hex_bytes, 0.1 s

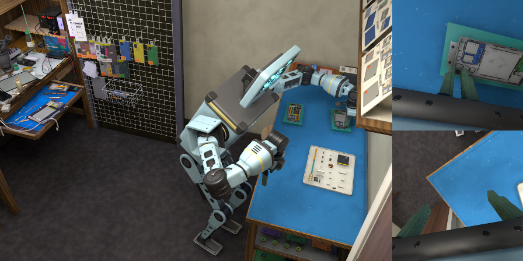R 338 1273 1188, 0 100 0, 61 0 79, 110. L 884 1426 1752, 0 100 0, 23 0 97, 13. Base. Camera 2329, 0 65 76, 100 0 0

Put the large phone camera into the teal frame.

8008008008008008000007FF7FA81F800800800E72800800800
